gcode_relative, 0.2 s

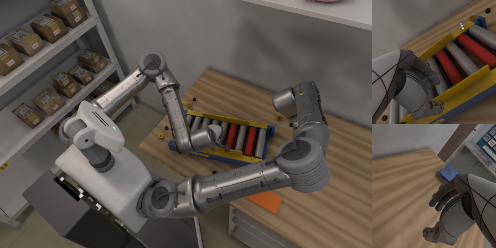R 633 -459 185, 0 0 -100, 33 -95 0, 43, tips 14 21 134, 25 81 135, 7 80 135, -11 44 71. L 445 -163 117, 0 0 -100, -95 -31 0, 32, tips 15 -26 134, 26 -74 135, 6 -75 135, -11 -43 71. Base. Camera -41 -505 1103, 41 43 -80, 59 -80 -12

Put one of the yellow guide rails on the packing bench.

T1 G91 G1 X0.0 Y0.0 Z0.0 A0.0 B0.0 C0.0 S42.8
T2 G91 G1 X0.2 Y-0.7 Z-3.9 A0.0 B0.0 C0.0 S32.0
